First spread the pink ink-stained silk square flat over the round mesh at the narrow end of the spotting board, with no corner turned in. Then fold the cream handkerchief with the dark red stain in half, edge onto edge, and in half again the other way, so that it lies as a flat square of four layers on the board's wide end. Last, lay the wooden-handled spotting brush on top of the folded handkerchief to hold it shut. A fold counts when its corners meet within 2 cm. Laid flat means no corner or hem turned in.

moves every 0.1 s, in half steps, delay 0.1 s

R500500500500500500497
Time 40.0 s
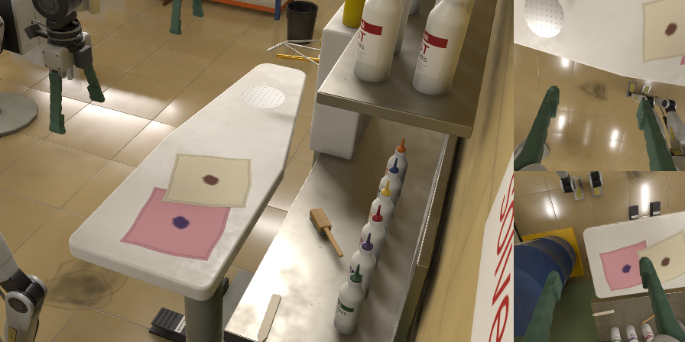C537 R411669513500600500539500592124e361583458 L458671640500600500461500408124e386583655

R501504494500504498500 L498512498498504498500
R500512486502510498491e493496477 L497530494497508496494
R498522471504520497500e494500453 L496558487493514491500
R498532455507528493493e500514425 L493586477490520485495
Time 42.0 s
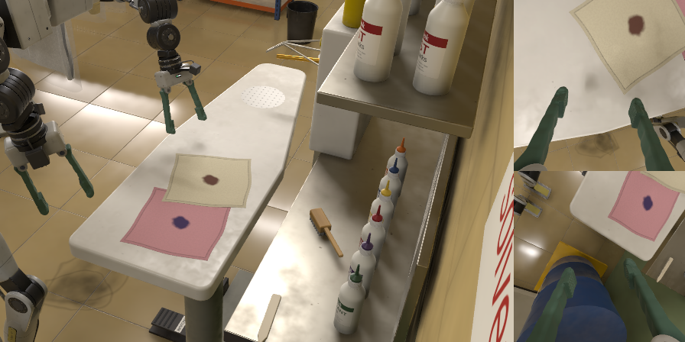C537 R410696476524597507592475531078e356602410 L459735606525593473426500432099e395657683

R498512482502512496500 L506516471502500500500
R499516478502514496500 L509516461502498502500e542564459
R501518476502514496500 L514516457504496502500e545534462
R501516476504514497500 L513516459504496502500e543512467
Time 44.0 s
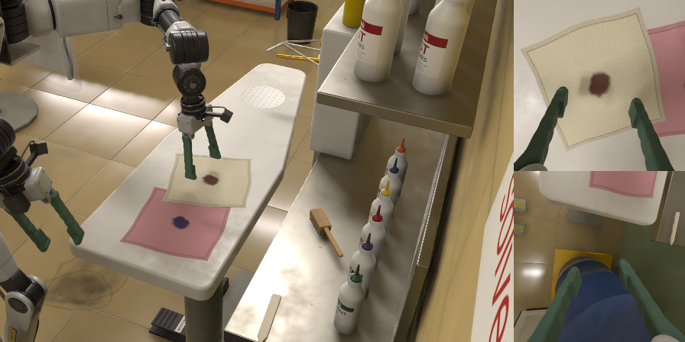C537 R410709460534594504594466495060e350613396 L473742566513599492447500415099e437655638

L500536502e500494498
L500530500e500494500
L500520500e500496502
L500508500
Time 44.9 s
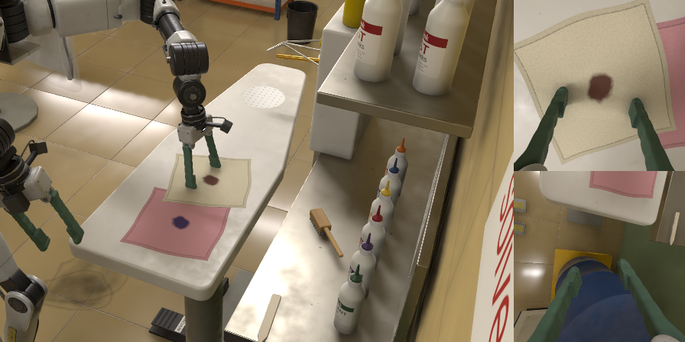C537 R410708460534594504594466495060e350613396 L473749566513599492447500415099e438653637

L535508511500508500500
L558508518500518500500
L580508522500528500500
L589508526500532500500
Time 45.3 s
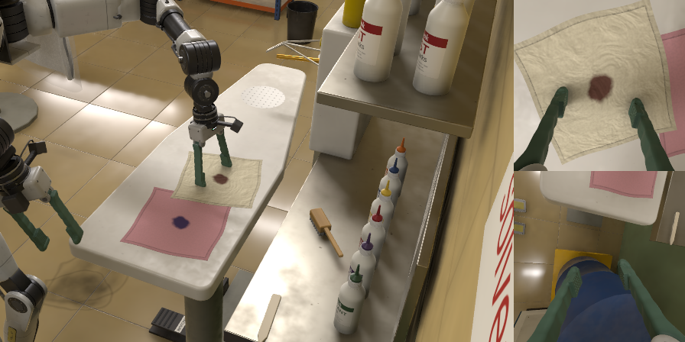C537 R410708460534594504594466495060e350613396 L482749569512599490438500421099e438653637

L588508523500530500500e512496469
L568508519500522500500e507494475
L545508514500512498500
L523508507
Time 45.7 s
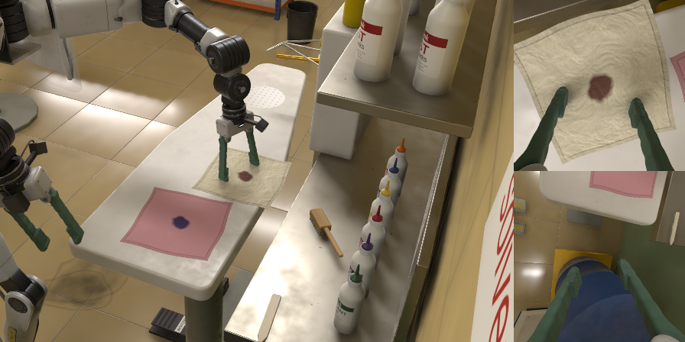C537 R410708460534594504594466495060e350613396 L499749573510599488425500434099e440652630

L510508503500502500500
hold
hold
hold
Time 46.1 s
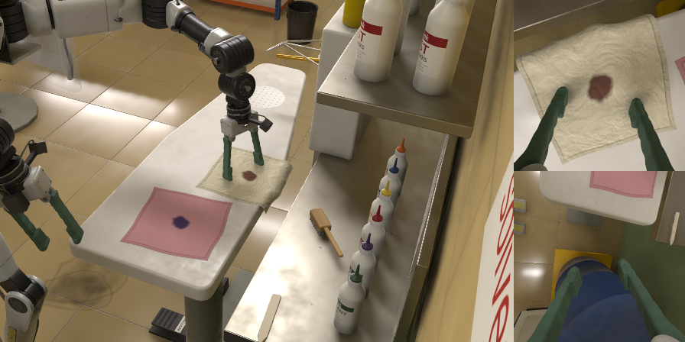C537 R410708460534594504594466495060e350613396 L501749574510599488424500435099e441652629

hold
hold
hold
hold
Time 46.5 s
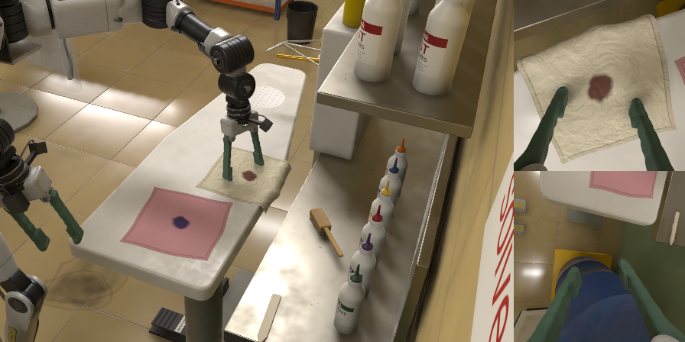C537 R410708460534594504594466495060e350613396 L501749574510599488424500435099e441652629

hold
hold
hold
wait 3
L495492493500498500500
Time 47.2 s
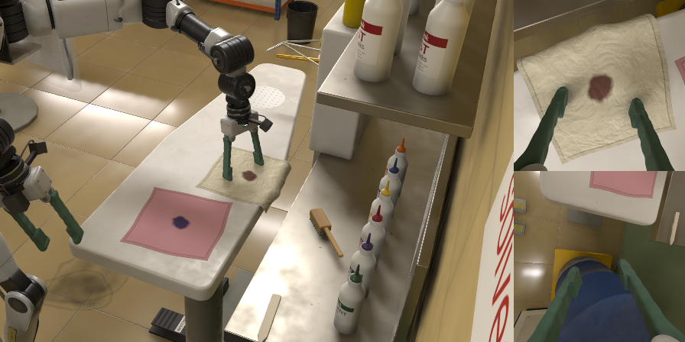C537 R410708460534594504594466495060e350613396 L501749574510599488424500435099e441652629

L484478482500496500500
L467468455502492500500
L448468431504486502497e508466467
L440474418503484504500e510448451
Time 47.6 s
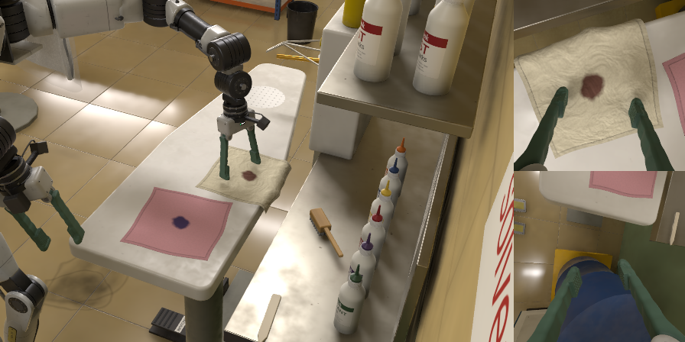C537 R410708460534594504594466495060e350613396 L497745569510599489426500433099e441650628

L438482417503484504495e511460445
L436490417503484506500e510472441
L438494417501484506497e510476435
L438498417501484504500e507474430
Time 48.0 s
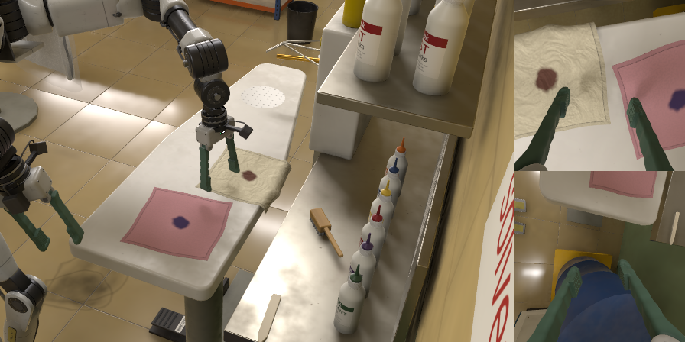C537 R410708460534594504594466495060e350613396 L483740551508599493435500424093e444641616

L436500417503484504500e506484422
L438504415503484504500e504498420
L440516420503484504500e502512424
L452530433501490504500e500520436
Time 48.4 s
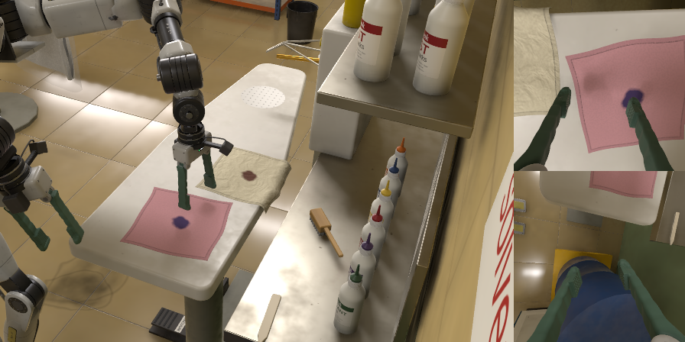C537 R410708460534594504594466495060e350613396 L469740532506600496445500416090e445638600

L466540451500494502500
L481538475
L493528493
L500516500
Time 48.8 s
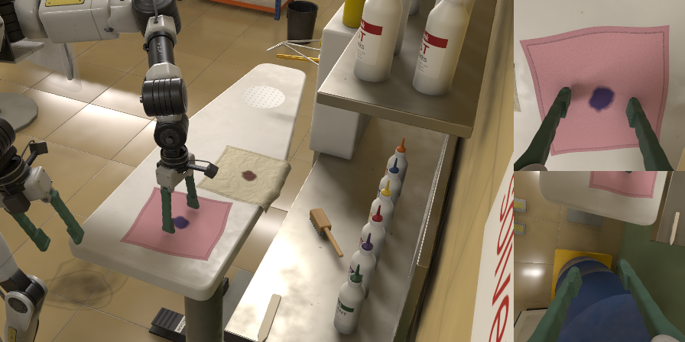C537 R410708460534594504594466495060e350613396 L461748521505600498450500413090e445643589

hold
hold
hold
L485508508
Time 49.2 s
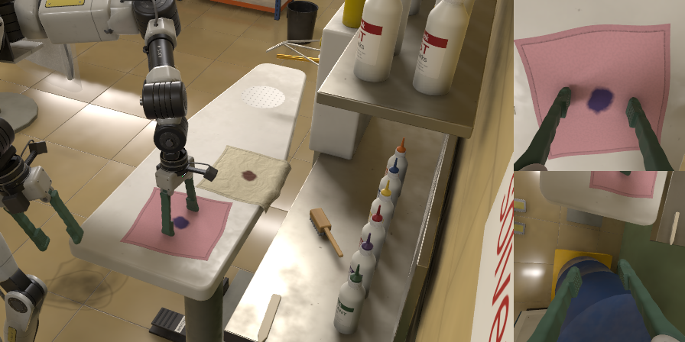C537 R410708460534594504594466495060e350613396 L461749521505600497450500413090e445644589

L466508516500502500500
L442508529500506500500
L422508538500510500500e502496534
L414508541502512502500
